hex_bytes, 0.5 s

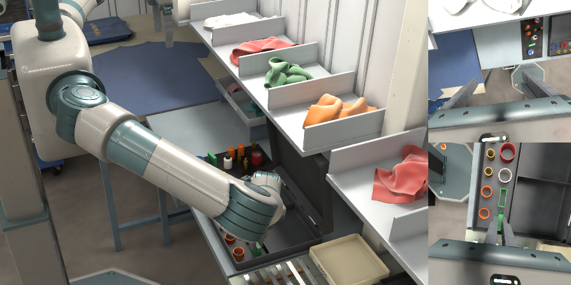R 96 1145 1098, -6 99 16, 94 0 35, 11. L -193 775 1737, 0 100 0, 35 0 -94, 128. Base. Camera 1191, -1 58 82, 100 2 0

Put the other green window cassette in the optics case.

80D8037B88058057FFD3B800800800800800800000800800800
